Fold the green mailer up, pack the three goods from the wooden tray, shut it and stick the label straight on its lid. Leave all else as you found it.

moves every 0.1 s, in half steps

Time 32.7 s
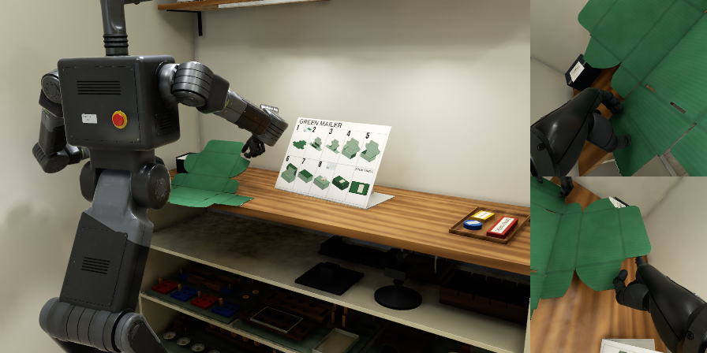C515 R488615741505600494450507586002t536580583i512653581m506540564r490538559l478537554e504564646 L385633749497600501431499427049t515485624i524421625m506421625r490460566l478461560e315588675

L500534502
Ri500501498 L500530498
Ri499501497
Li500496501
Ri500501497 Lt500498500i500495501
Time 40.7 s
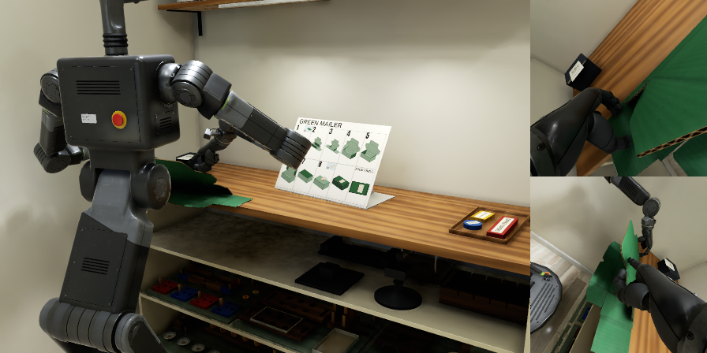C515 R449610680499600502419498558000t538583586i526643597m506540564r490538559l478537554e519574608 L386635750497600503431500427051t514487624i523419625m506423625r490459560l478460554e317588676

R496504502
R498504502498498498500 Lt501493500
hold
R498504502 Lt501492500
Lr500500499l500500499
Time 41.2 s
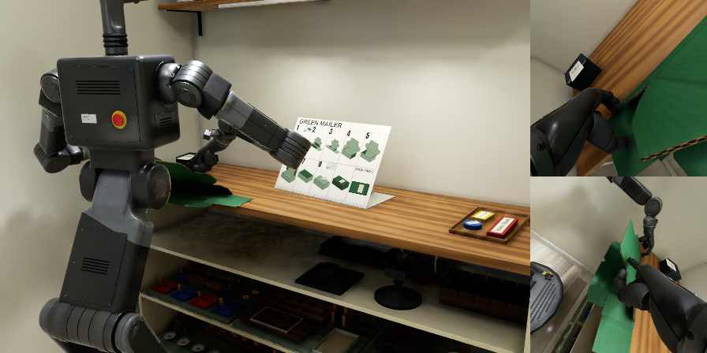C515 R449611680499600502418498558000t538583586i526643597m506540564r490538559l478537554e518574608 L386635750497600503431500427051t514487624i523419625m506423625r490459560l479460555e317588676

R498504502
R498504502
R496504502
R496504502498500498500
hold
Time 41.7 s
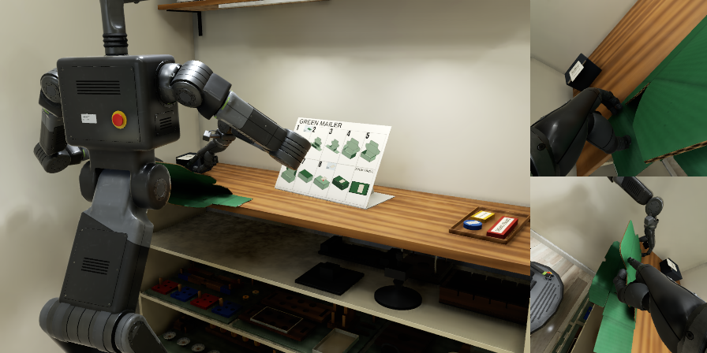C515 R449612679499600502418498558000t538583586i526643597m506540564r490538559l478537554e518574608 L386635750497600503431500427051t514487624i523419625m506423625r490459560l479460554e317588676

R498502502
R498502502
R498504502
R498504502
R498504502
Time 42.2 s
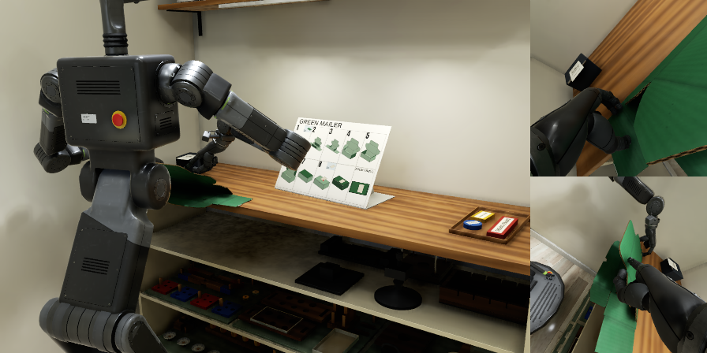C515 R448612679500600501419499558000t538583586i526643597m506540564r490538559l478537554e518575608 L386635750497600503431500427051t514487624i523419625m506423625r490459560l479460554e317588676

R498504502
R498504502
R498504502498500498500
hold
R498502502
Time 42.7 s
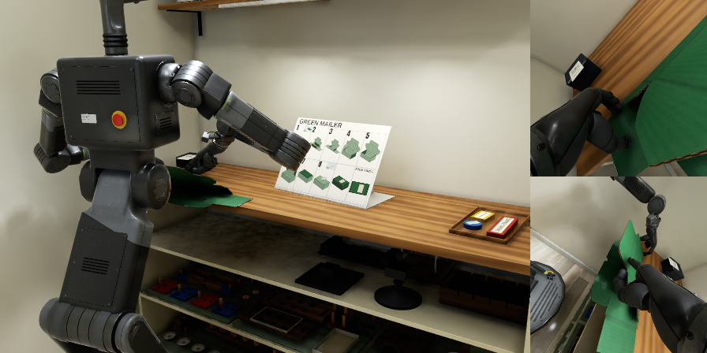C515 R448613678500600501419500558000t538583586i526644597m506540564r490538559l478537554e518575607 L386635750497600503431500427051t514487624i523419625m506423625r490459560l479460554e317588676

R498502502
hold
hold
R511480523502502502500
R524460541506504506500
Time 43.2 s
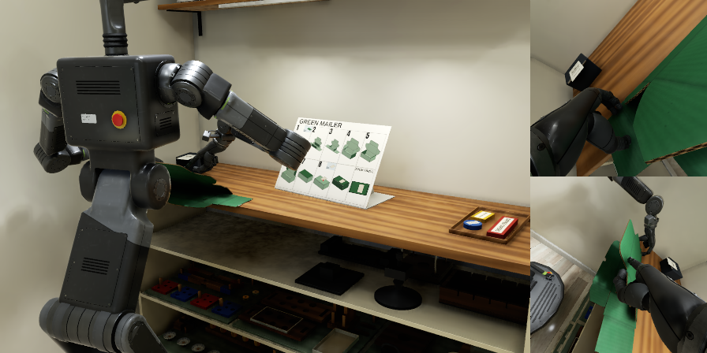C515 R450611680499600502419498559000t538583586i526644597m506540564r490538559l478537554e518575608 L385635750497600503431500427051t514487624i523419625m506423625r490459560l479460554e317588676

R531448552506504508500
R529448555507504510500
R529456560507506510500
R531466562509510510500i501500500
R532472564509512510500i501500500
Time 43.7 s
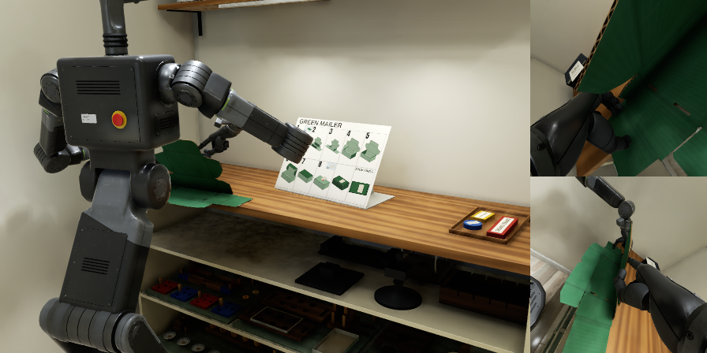C515 R457600694491599509424487563000t538583586i527643598m506540564r490538559l478537554e520571612 L386635750497600503431500427051t514487624i523419625m506423625r490459560l479460554e317588676

R532476566506512508500i500499500
R534482570504510504500
R538486574500510500500
R538490574498510498500i500502497
R538492574498512498500
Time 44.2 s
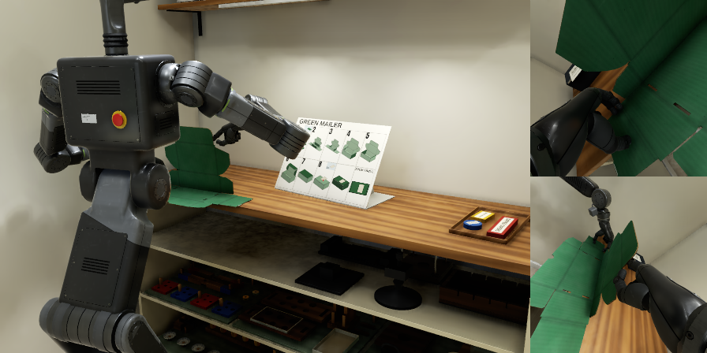C515 R465596709489599512429484569000t538583586i526640602m506540564r490538559l478537554e518569620 L386635750497600503431500427051t514487624i523419625m506423625r490459560l479460554e317588676

R538496574498512498500
R538498574498510496500
R538502574498510496500
R534502570498510496500
R520502545
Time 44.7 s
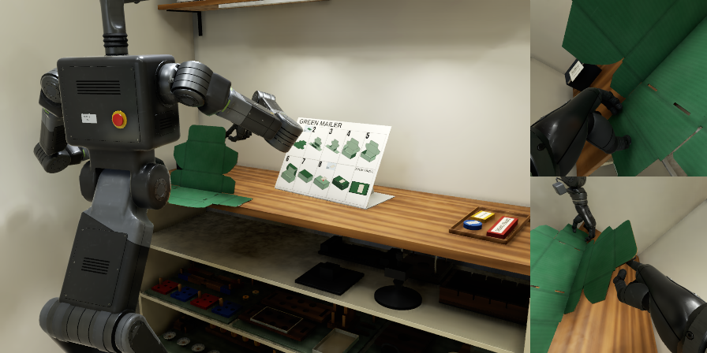C515 R476595727493599510436487576000t538583586i526640601m506540564r490538559l478537554e514566632 L386635750497600503431500427051t514487624i523419625m506423625r490459560l479460554e317588676

R507502522
R500502506
hold
hold
R521498477494514494500 L491526490498498502500t501495500i500500501m500499500r500500501l500500501
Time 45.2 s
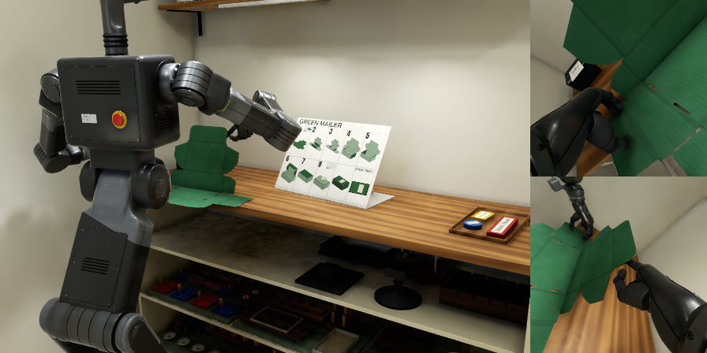C515 R476595728493599510437488577000t538583586i526640601m506540564r490538559l478537554e513566634 L385635750497600503432500427051t514487624i523419625m506423625r490459560l479460554e317588676

R541496450488528493500 L487512487498496502500t501503501i500494501m500492501r500500502l500500502
R548498433483534491500e543484440 L485498485498494502500t501513501i500489501m500484501r500500504l500500503
R546504429483534491500e539484440 L485484485500494502500t501518500i500488500m500483500l500500503
R540524426484532493500 L489476483502494500500t500514499i500489499m500485499r499500503
R536544426484532495500 L495474478506494496500t500506499i500495499m500494499l500500502
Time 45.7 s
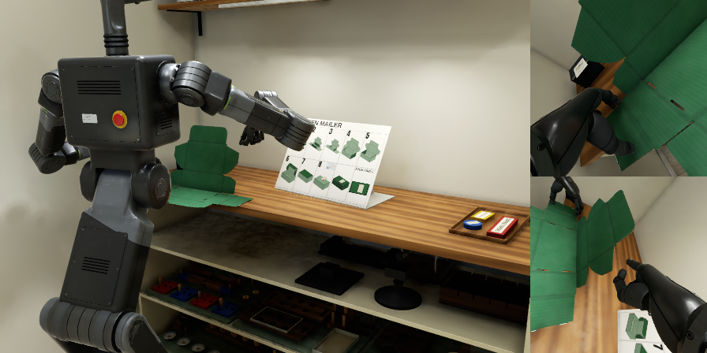C515 R488598711502600497461503592000t538583586i526640601m506540564r490538559l478537554e522563620 L383632747497600503435500424083t515502624i524404625m506403625r490459564l478460558e313588673

R532558426484532495500 L498480470508492492500i500499500m500499500r500500502
R526562430486532495500 L500488466511492487500l500501501
R510568433488528495500 L500494462513492485500r500501501
R491572440490522497500 L500496462515492485500r500501501l501501500
R473578443494516498500 L500498464513492485500l501501501
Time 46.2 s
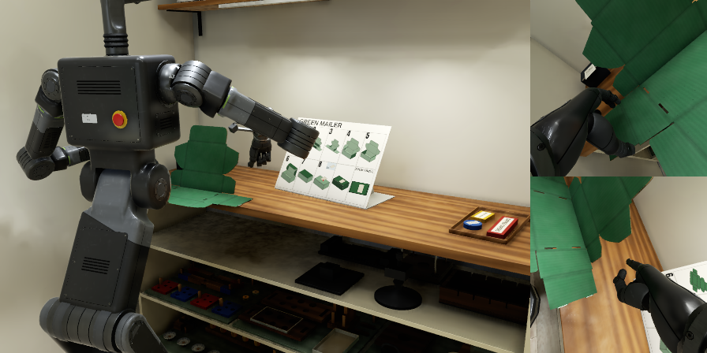C515 R491615694503599486485514598000t538583586i526640601m506540564r490538559l478537554e524566606 L383630739508599514441516421084t515503624i524404625m506404625r490460566l478461559e308591662

R463584446496514498500 L500502466511492487500
R463580452496512500500 L501510476508494492500
R468574462496510500500 L501520486506498496500
R481566475 L500526496
R489556489 L500528500
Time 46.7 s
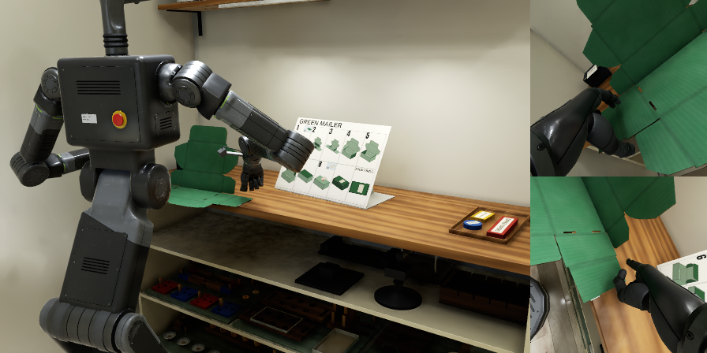C515 R484634684502599483493517598000t538583586i526640601m506540564r490538559l478537554e520574599 L383634734513597519445523420084t515503624i524404625m506404625r490460566l479461560e307593652

R496532492 L506520502
R494512492 L512508503
R493500490 L514500505
R495498488 L516498503
R507498484500502500500 L524500495
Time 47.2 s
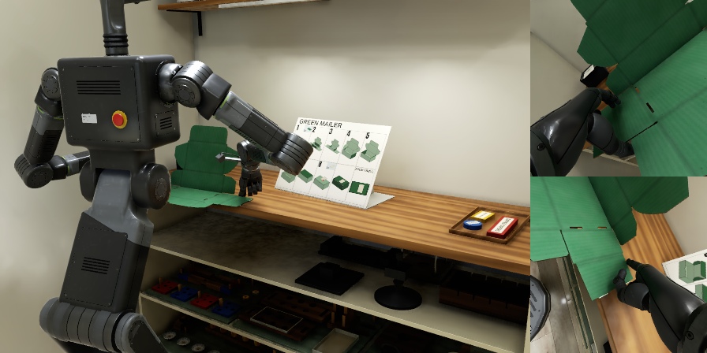C515 R483637682502599483493517598000t538583586i526640601m506540564r490538559l478537554e519575597 L387636735513597519445523420084t515503624i524404625m506404625r490460566l479461560e310595652

R521498479 L533500486
R538500466500502500500 L547498475500502500500
R550500455500502500500 L554498469
R557500451500504500500i500502498 L562498463500504500500t501499501
R557498451 L566498458
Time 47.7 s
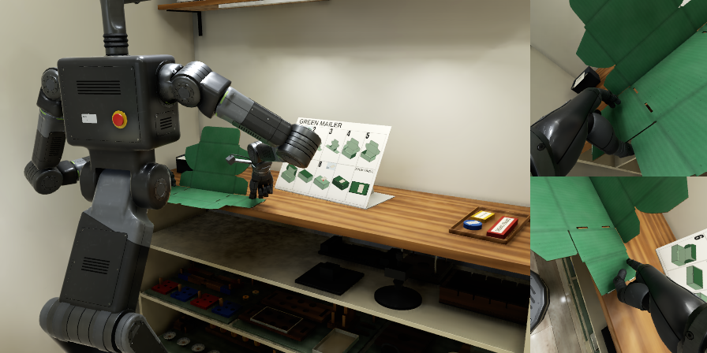C515 R494637672502599484495517599000t538583586i526641600m506540564r490538559l478537554e524568587 L399636728513597519443523421084t514503624i524404625m506404625r490460566l479461560e319600650

R558498453500504500500i500501499 L566498460500504500500
R558498453 L564500462
R558498453498504500500 L562500465500504500500
R554498455498504500500 L560500465
R552496457 L556500465500504500500
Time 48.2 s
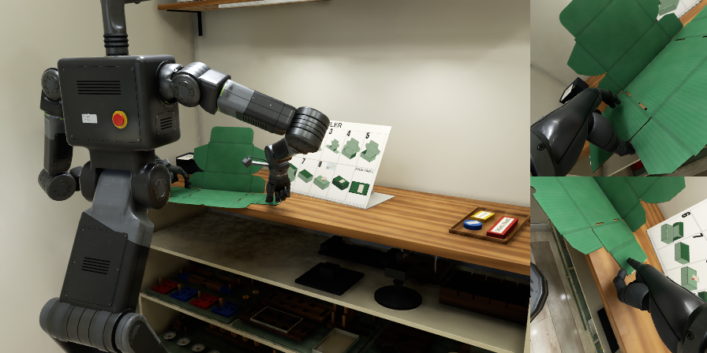C515 R507637661501599483498517599000t538583586i526642599m506540564r490538559l478537554e528555577 L414636720514597519441523422083t515502625i524404625m506404625r490460566l479461560e331605645

R546498461500502500500 L550502469
R535498472 L537502480
R521500481500502500500 L525500487
R517498485 L520498491500502498500e508500504
R515498485 L516498491e501498510
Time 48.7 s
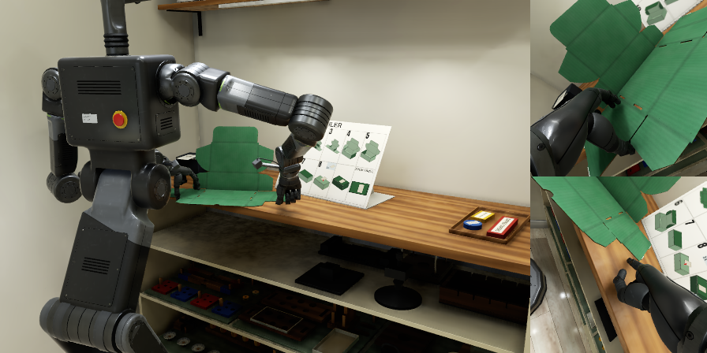C515 R516637654501599483499517599000t538583586i526642599m506540564r490538559l478537554e530547572 L424636714514597519440523424083t515502625i524404625m506404625r490460566l479461560e338606643

R510498491 L510500495t500500499e501498510
hold
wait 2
L498498500
hold
R498498500
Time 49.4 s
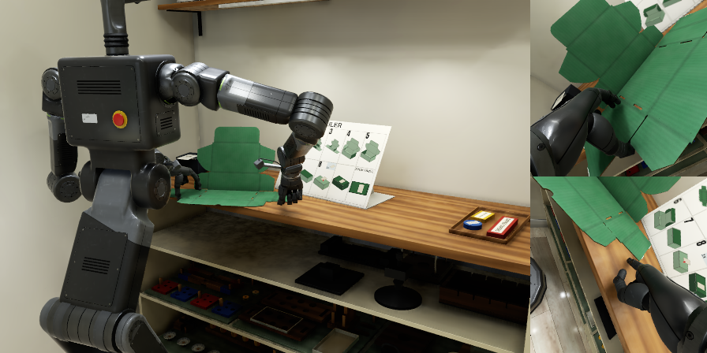C515 R517637653501599483499517599000t538583586i526642599m506540564r490538559l478537554e530546571 L425636713514597519440524424083t515502624i524404625m506404625r490460566l479461560e338606644

R498498498
hold
hold
R498498500
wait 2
R495470514500502500500t495464530i499455525m499505536r500502507l501501504
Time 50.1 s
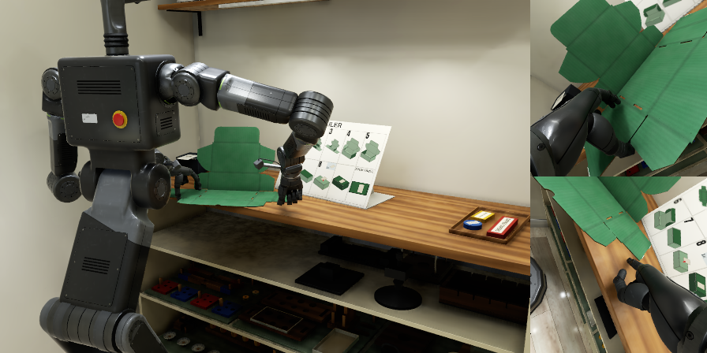C515 R516637652501599483499517599000t538583586i526642599m506540564r490538559l478537554e530545571 L425636713514597519440523424083t515502624i524404625m506404625r490460566l479461560e338606644

R490444531500504498500t483431538i498446526m501539559
R485446559500508498500t479425531i498465517m502552554l501501504
R482472583500512498500t483446511i499490503m502550525l500501502e497556548
R481486599500514498500t490472501m500526505
R480486603502514498500l500501501
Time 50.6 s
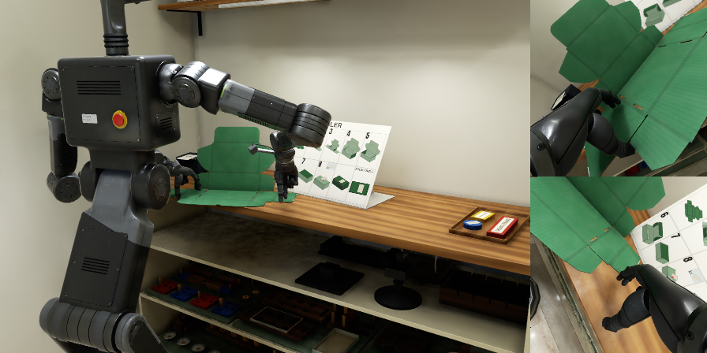C515 R513628670501599483509517598080t516500625i524596625m507594625r490540566l478539559e530553579 L425636713514597519440523424083t515502624i524404625m506404625r490460566l479461560e338606644

R478486603502514496500
R478488603502512496500
R480492603502512496500
R486498603500512498500
R497510600500508498500
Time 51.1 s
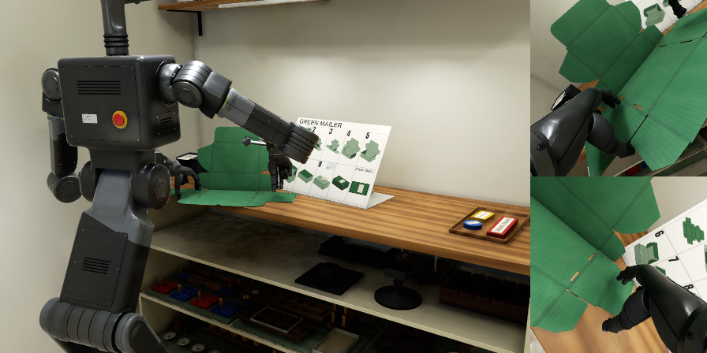C515 R508626696501599484519516597083t515498625i524596625m507596626r490540566l479539560e523569602 L425636713514597519440523424083t515502624i524404625m506404625r490460566l479461560e338606644

R507520594
R509516558
R503506522
hold
hold
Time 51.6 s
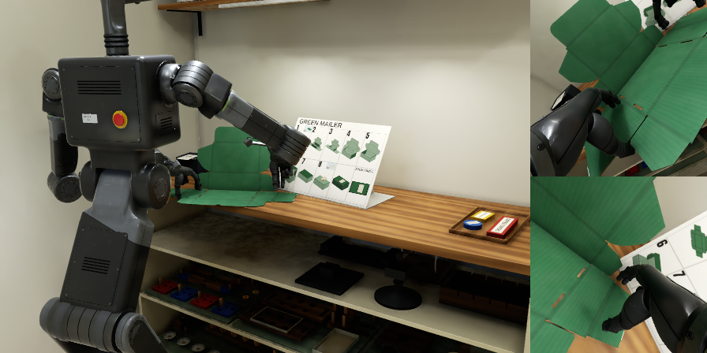C515 R510629706501599484520516597083t515498625i524596625m507596626r490540566l479539560e519572614 L425636713514597518440523424083t515502624i524404625m506404625r490460566l479461560e338606644

hold
hold
R498508500
R500518500
R498524500
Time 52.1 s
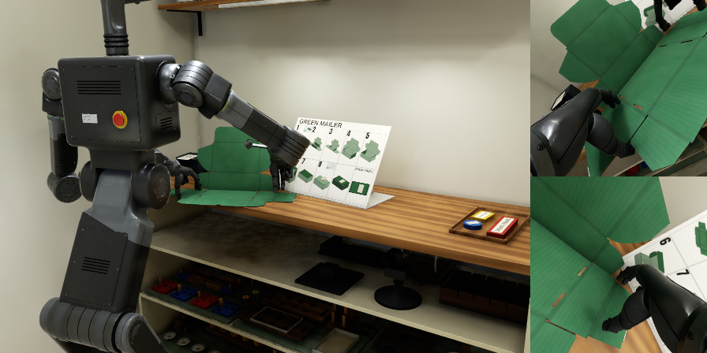C515 R510631706501599484520516597083t515498625i524596625m507596626r490540566l479539560e518573613 L425636713514597518440523424083t515502624i524404625m506404625r490460566l479461560e338606644

R498520498
R495512488500502500500
R497504476500504500500
R496504456500510500500
R497502442498516500500i500497501
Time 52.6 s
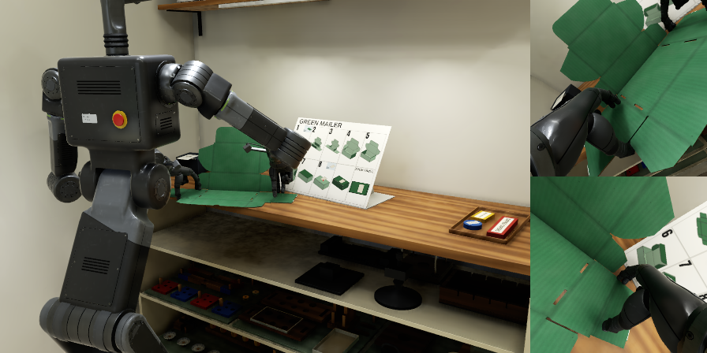C515 R510634703501599485523514596084t515498625i524598625m507596625r490540566l479539560e519574609 L425636713514597518440523424083t515502624i524404625m506404625r490460566l479461560e338606644

R496502434498518500500
R494502434498520500500 Lt501500501
R490504434498520500500i500498501m499500500e511490451
R487504437498520500500
R485504437496518500500
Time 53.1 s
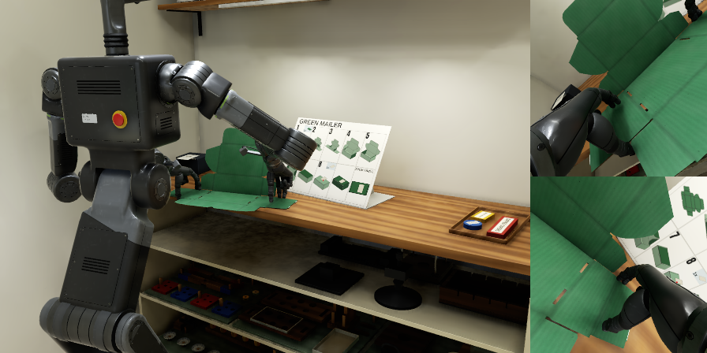C515 R508634686499599486540513591084t515498625i524596626m506596625r490540566l479539560e521572596 L425636713514597518440523424084t514503625i524404625m506404625r490460566l479461560e338606644

R481504437496518502500i500498500 Lt501499500
R481504441496518502500i500497500
R479506447496518502500
R484504459498514500500m501499500 Lt502498500
R486504469496510500500
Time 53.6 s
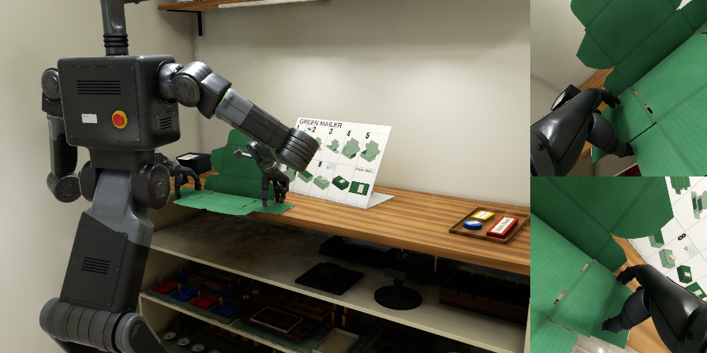C515 R504634674496599486552513585084t515498625i523596625m506597625r490540566l479539560e522571587 L425636713514597518440523424084t514503624i524404625m506404625r490460566l479461560e338606644

R489502475496508500500
R489502479496506502500
R493502484498504502500
Ri501498500 Lt503499501
hold
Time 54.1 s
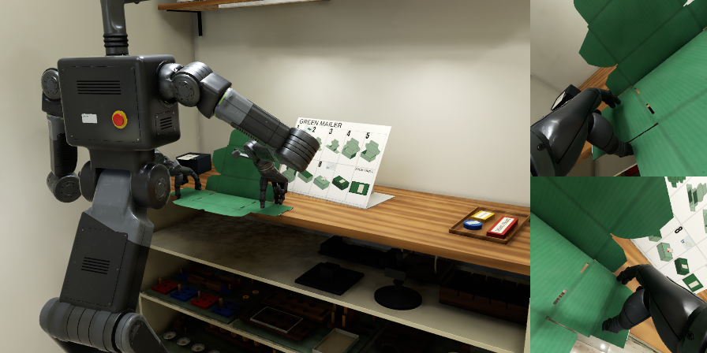C515 R503634670496599486556514582083t515498625i523596625m507596625r490540566l479539560e522570584 L425636713514597519440523424084t514502624i524404625m506404625r490460566l479461560e338606644

R496504498
hold
R494490496 L496496500t501495500i500506500m500506500
R492466494 L488488497t501490500i500511500m500511500
R485452489502494500500 L482474495t500498500i500501500m500501500
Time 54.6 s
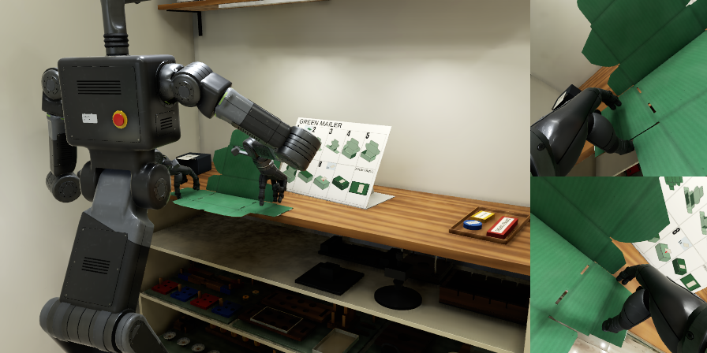C515 R502631669495599486555514582082t515498625i524594625m507595625r490540566l479539560e523569584 L424635713515597518440524424073t515498625i524410625m506409625r490460566l479461560e337606644

R473456473506484500500i500501500 L484458497498502502500t500491500i500504500m500504500r500500499l500499499
R462474458510476497500 L490454503498508504500t501478499i499511500m500511499r500500497l501500497
R455486450512470497500i500502500m500501500 L494466506496514506500t500498500i500504500m500505500r500500499l500499500
R453496450514468499500 L499484510494520508500t500499500i500503500m500503500r500500501l500500501
R453498450514466499500 L501494512495524510500t499509500i500496500m500496501
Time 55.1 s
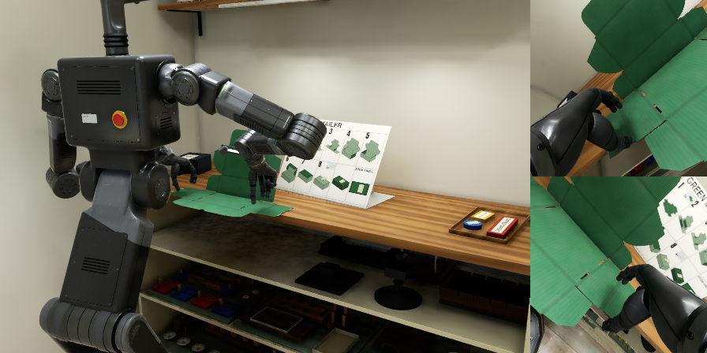C515 R493625658499600495535504594084t515498625i524596625m507596625r490540566l479539560e526559574 L422627713511598515431518430057t515488625i524416626m506416625r490460566l479461559e334604651

R455500454514466497500 L503498514495526510500m500498500
R456500456514466497500 L503498514493526510500t500503499
R456498458514466499500 L503496514493526510500
R456498460514466499500 L503496512495526510500
R454498460514466499500 L503496512495528510500
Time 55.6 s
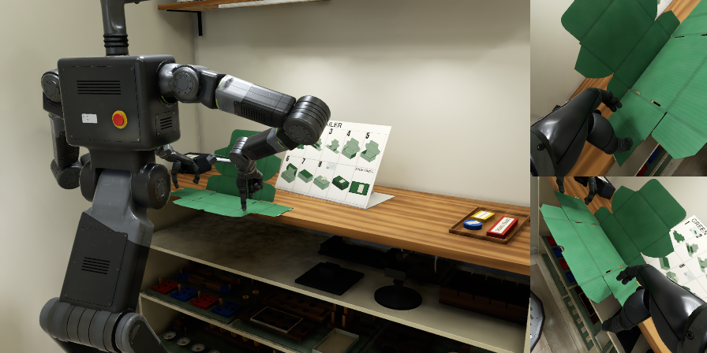C515 R483625649501600507509493599084t515498625i524596625m507596625r490540566l479539560e528548566 L423626715505600508417509445062t515492624i523414626m507415625r490460566l479461560e333600665

R454498460514466497500 L503496512493528510500
R462498470512474499500 L501498510494520508500
R479498485506486500500
L498498502498502500500
hold
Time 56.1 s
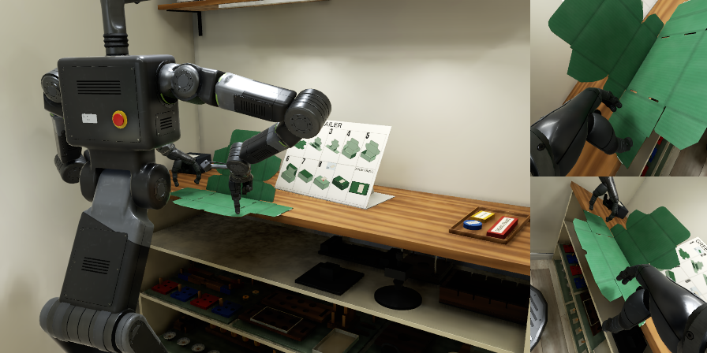C515 R476625643500599515491485598084t515498625i524596625m507596625r490540566l479539560e528543563 L423626717500600504409502458062t515492624i523414626m507415625r490460566l479461560e334597672

hold
hold
L500500502
B499496500
B496485500
B492472500
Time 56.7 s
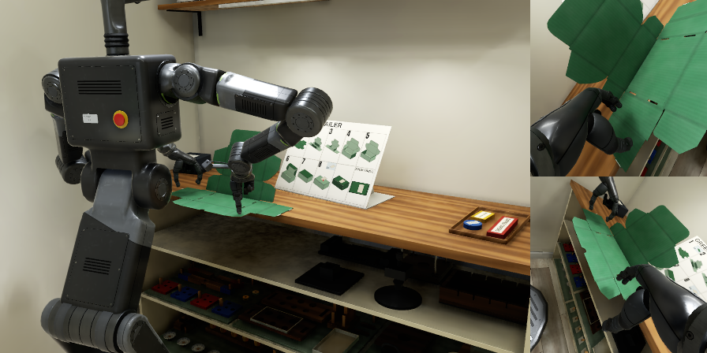C515 R478624641501599514491486599084t515498625i524596625m507596625r490540566l479539560e530543562 L426626715501600504410503457062t515492624i523414626m507415625r490460566l479461560e336597670

B490464500
B490466501
L502498498 B493476501
hold
hold
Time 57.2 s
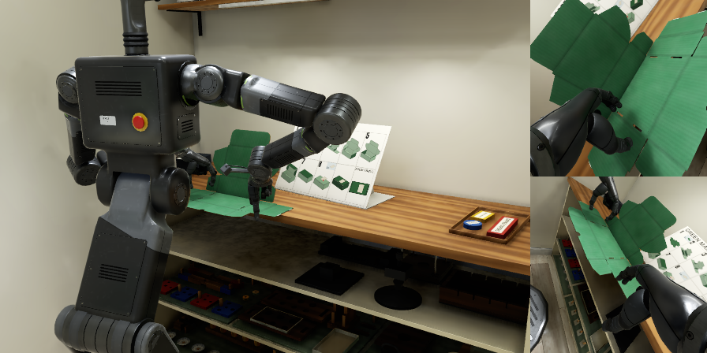C515 R491625631499599515491485598084t515498625i524596625m507596625r490540566l479539560e542544553 L438626706500600505410502457062t515492624i523414626m507415625r490460566l479461560e347597661

hold
hold
hold
hold
hold
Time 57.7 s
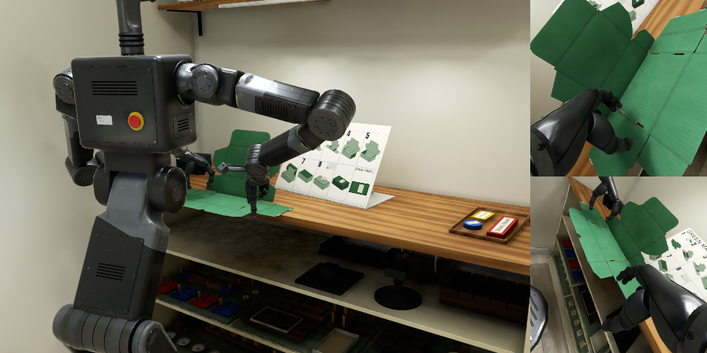C515 R489625633500599515491485598084t515498625i524596625m507596625r490540566l479539560e541543553 L437626707501600504410502457062t515492624i523414626m507415625r490460566l479461560e347597662

hold
hold
hold
hold
Rt515508499i497500501m497489500r500499494l501499495
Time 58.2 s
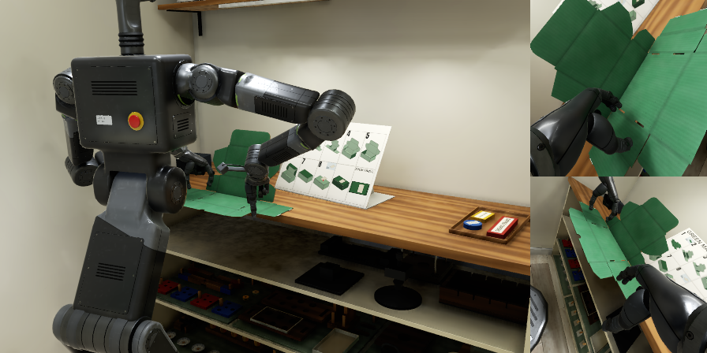C515 R489625633500599515491485598084t515498625i524596625m507596625r490540566l479539560e542543553 L436626707501600504410502457062t515492624i523414626m507415625r490460566l479461560e347597662

Rt517520500i498515496m497488501
Rt515528501i500515496m496494503r500498494
Rt511531496i501514495m499486497l500499498
Rt509534490i502513494m501486497
Rt506534486i501511494m502486497
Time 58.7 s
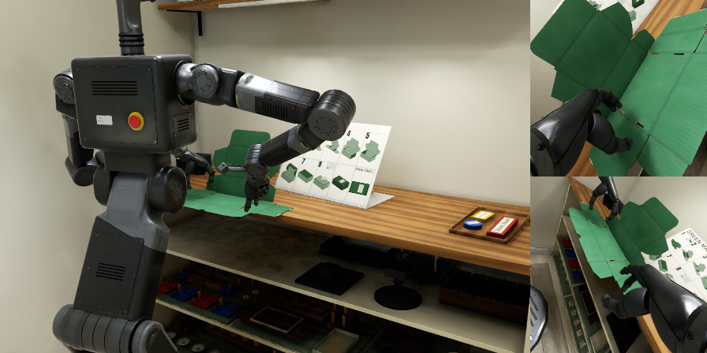C515 R489625633500599515491485598040t538541619i524617619m504574624r491538559l479538554e542543553 L436626707501600504410502457062t515492624i523414626m507415625r490460566l479461560e347597662

Rt502531482i501511494m501487496
Rt499527480i501510494m500487495
Rt497524477i501509493m500487494
Rt497518482m500488494
Rt498511488i500505496m501488493
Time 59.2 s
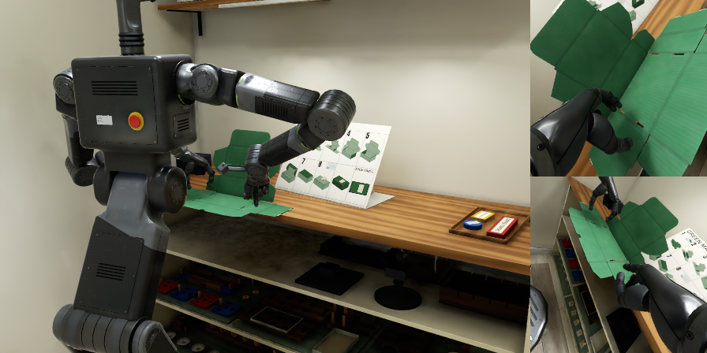C515 R489625633500599515491485598000t537578592i525628612m504557617r491538559l479538554e542543553 L437626707501600504410502457062t515492624i523414626m507415625r490460566l479461560e347597662

Rm501489493
Rt501502498i501505496m500490492
R488500501i501505495m500490491 L504500500500508500500
R468506500i501505496m500491491 L514504497500524500500
R452510501500498500500i500505495m500492490 L522506495502536500500
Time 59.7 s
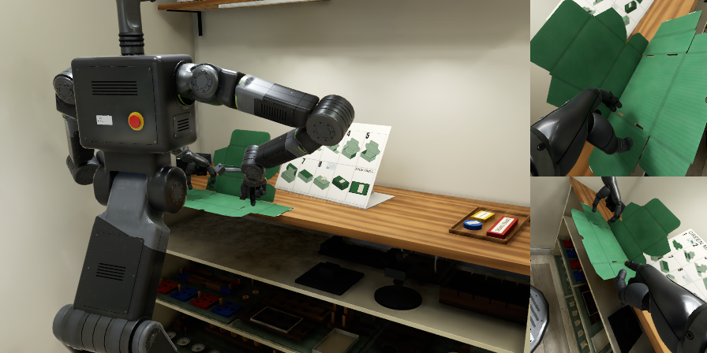C515 R487625632500599515491485598000t537583587i525635607m505540604r491538559l479538554e541546553 L438626706501600504407502464062t515492624i523414626m507415625r490460566l479461560e347596663

R446510503i500505495m500492490 L524506493502540500500
R448510503i500502498m500493490 L526506493502540500500
R448512503m500494490 L526508493500540502500
R448512501500498502500m500495490 L526506493500540500500
R450512501m500497491 L526506495500538500500
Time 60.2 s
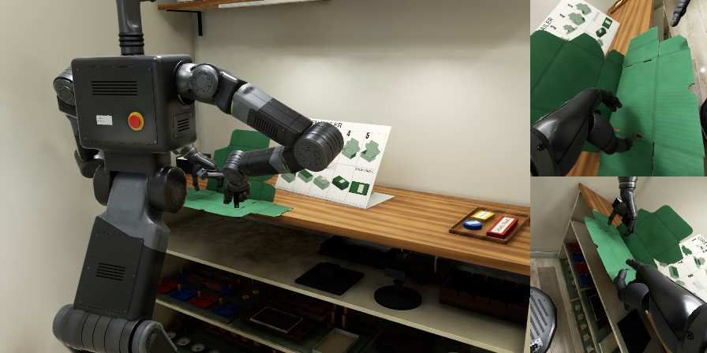C515 R473629633499599515489485598000t537583587i526639603m505528586r491538559l479538554e534562551 L445629704502600505400502502062t515492624i523414626m507415625r490460566l479461560e351592671

R452514501m500499493 L526506493502540500500
R452516501502500500500m500501495 L524506493502540500500
R452518503m500501495 L524506491500540500500
R452522503m500501496 L524504493500540500500
R456528506500502500500m500502496 L524504493502538500500
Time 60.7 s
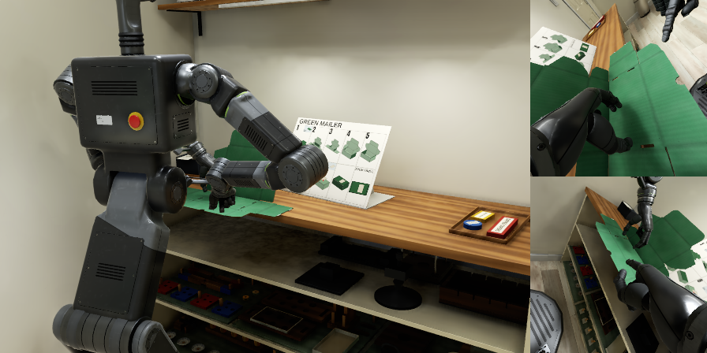C515 R461634633499599516489484598000t537583587i526639603m505529577r491538559l479538554e524575550 L452630702503600506407501536062t515492624i523414626m507415625r490460566l479461560e359589677

R458532506500504500500m500502496 L522506493502538502500
R462536506500504500500m500502496e460540506 L520510493500532502500
R466538506500504500500m500502496 L514514495500524500500
R472540508500506500500m500502496 L506520498500514500500
R476544505500508500500m500503497 L500526498
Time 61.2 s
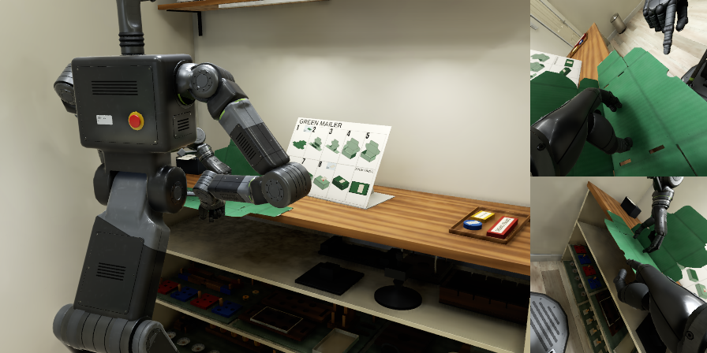C515 R453643634499599516493484598000t537583587i526639603m505533571r491538559l479538554e514585551 L455634701503600506416500555062t515492624i523414626m507415625r490460566l479461560e367586680

R480546505500508500500m500503497 L498528498
R482546507500508500500m500503497 L498528500
R486536507m500503497 L494532500
R494518504500504500500m500503497 Li501498500
Rm500503497 L494534502
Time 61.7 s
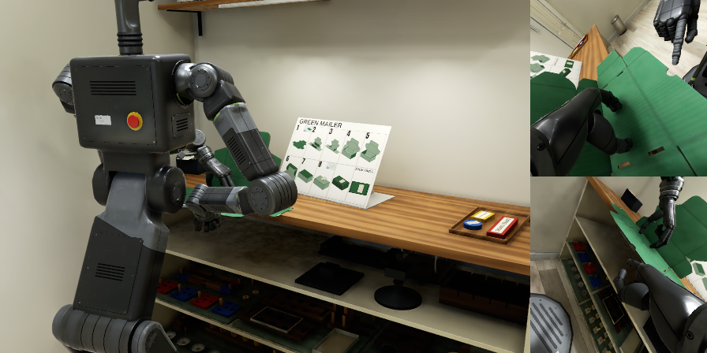C515 R449652635500599516498484599000t537583587i526639603m505537566r491538559l479538554e506590551 L456635701505600506417501555062t515493624i523416625m507415625r490460566l479461560e368587679

R502500504m500503497 Lt500499501
Li501497501
R504498508 Li500496501
R513498521
R524496535
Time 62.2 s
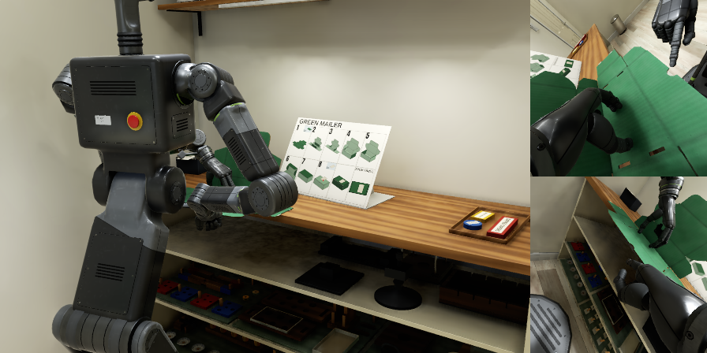C515 R451652637501599516499484599000t537583587i526639603m505540563r491538559l479538554e506590551 L456635701505600506417501555062t516493624i524416625m507415625r490460566l479461560e368587679

R524488535 Lt499498500i500495500
R519474527
R511460515 Lt498498500i500494500
R509452510498498500500e525490513
R515440513490494501500i498504496 Li500494501
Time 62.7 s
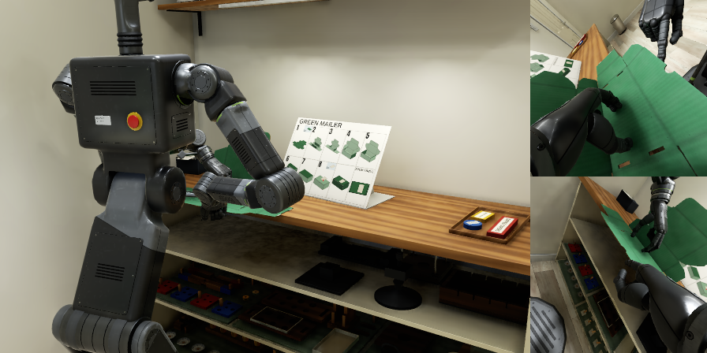C515 R454644641500599515498485599000t537583587i527636605m505540563r491538559l479538554e510589555 L456635701505600506417501555062t515492624i523416625m507415625r490460566l479461560e368587679

R521432517484490501500i497505495 Lt498498501
R530428528480486499500i495505495
R538430540478484499500i493505495 L494534500
R549440553480486499500i493505495 L494534500i501493500
R554454565482488499500 Lt498499500
